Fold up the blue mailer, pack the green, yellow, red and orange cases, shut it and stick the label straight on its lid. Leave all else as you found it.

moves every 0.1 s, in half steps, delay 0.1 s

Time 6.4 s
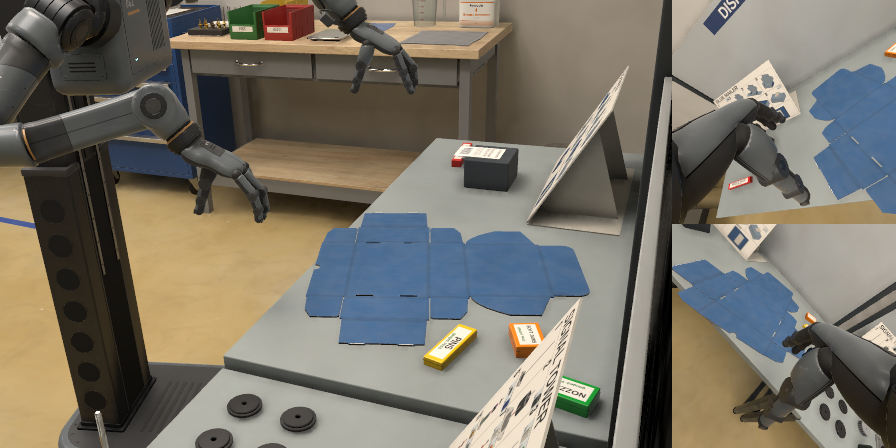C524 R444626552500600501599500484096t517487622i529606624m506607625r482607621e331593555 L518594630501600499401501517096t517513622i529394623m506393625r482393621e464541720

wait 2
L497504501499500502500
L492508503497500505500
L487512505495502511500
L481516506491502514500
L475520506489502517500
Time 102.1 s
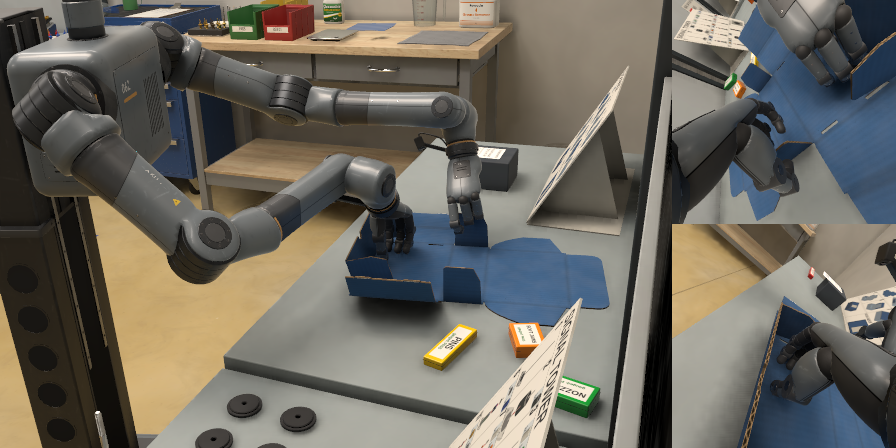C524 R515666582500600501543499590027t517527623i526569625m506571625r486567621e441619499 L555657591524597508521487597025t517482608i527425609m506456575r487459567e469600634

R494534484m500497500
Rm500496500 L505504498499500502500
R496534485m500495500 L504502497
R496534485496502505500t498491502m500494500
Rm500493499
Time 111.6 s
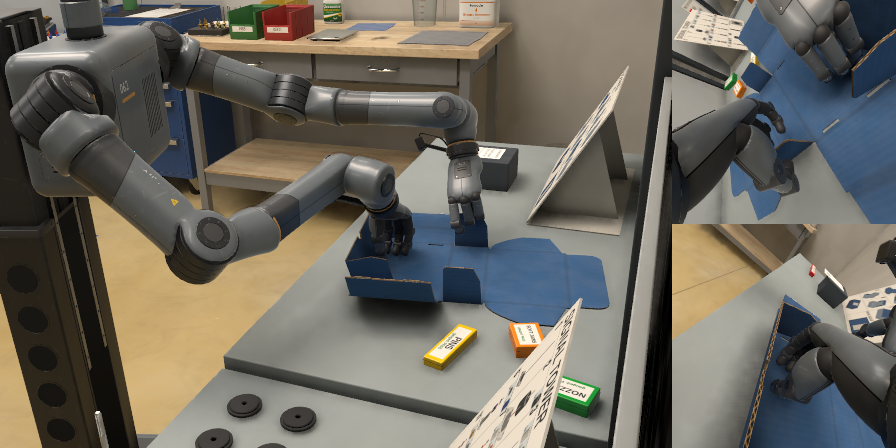C524 R514666581499600500543501590022t517528624i525567625m506566624r486567621e441619498 L556658591524597508522487597025t517482608i527425609m506456575r487460567e469599632

hold
hold
Ri500502500 L507502499t500495500i499505500
R500536491
Ri500501500 L507502499i499505500
Rt498496500 Lt500498500i499505500
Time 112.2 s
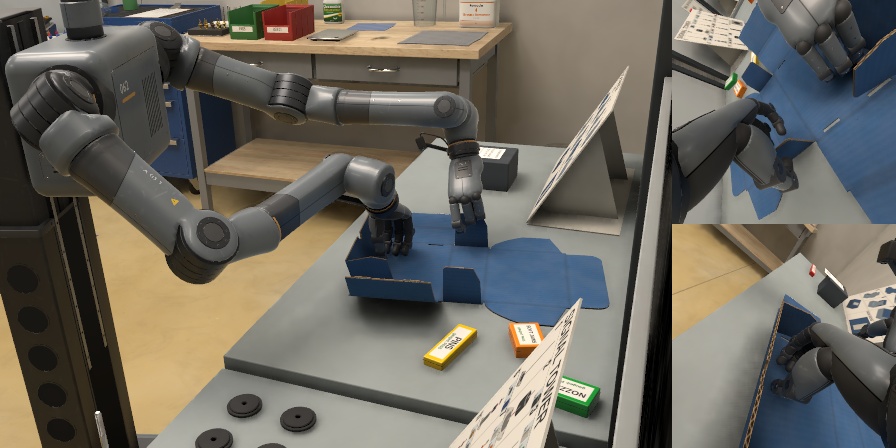C524 R514666581499600499543501590022t517528624i525567625m506566624r486567621e441619498 L556657591524597508522487597019t517478608i526429609m506456575r487460567e469599632

Li499505500
L504506500t500498500i499505500
Rt498497501i500501501 Lt500497500i500505500
Lt500496500i500505500
Lt500496500i500505500
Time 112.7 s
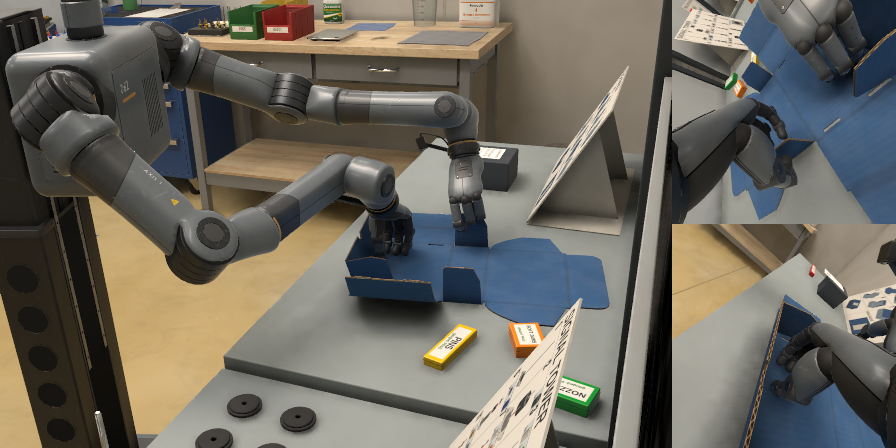C524 R514666581499600500543500590023t517527623i525566625m506566624r486567621e441619498 L556657591524597508522487597012t517475608i525437609m506456575r487460567e469598632

Lt500496500i500505500
Lt500497500i500505500
Lt500497500i500505500
Lt500497500i500505500
Lt500496500i500505500
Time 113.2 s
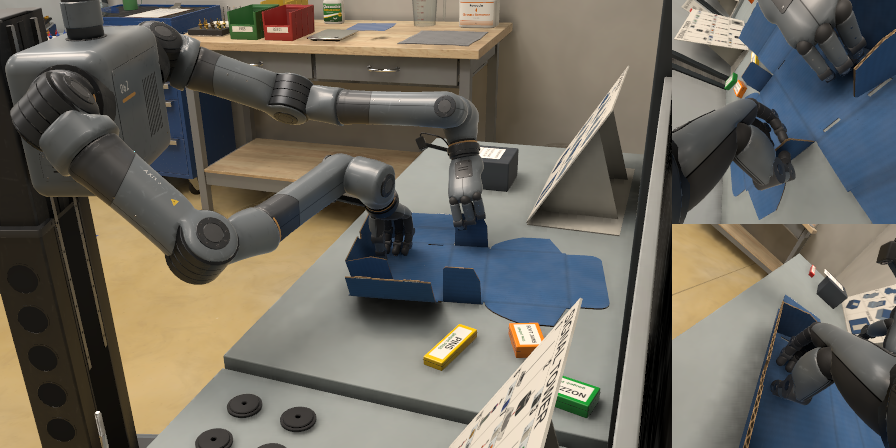C524 R514666581499600500543500590023t517527624i525566625m506566624r486567621e441619498 L556657591524597508522487597003t517470608i525444609m506456575r487460567e469598632

Lt500496500i500505500
Lt500495500
L504506502t500498500i500501500
Rt498498501 L501506503499502502500t501493496i500507495m500500499r500500499
Lt503484490i499515488m500500497r500500497
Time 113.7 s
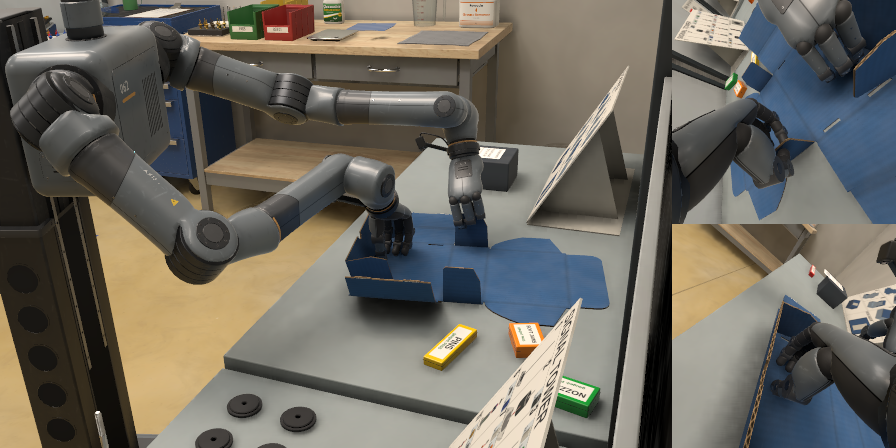C524 R514666581499600500543500590023t517527624i525566625m506566624r486567621e441619498 L556657591524597508522487597000t517466608i524448610m506456575r487460567e469599632

Lt504477485i498522481
L505506503m500500497r500500497
Lt504477486i498523481m500500497r500500497
Rt498496500 L506506505502500501500m500500497r500500497
Lm500500497r500500497
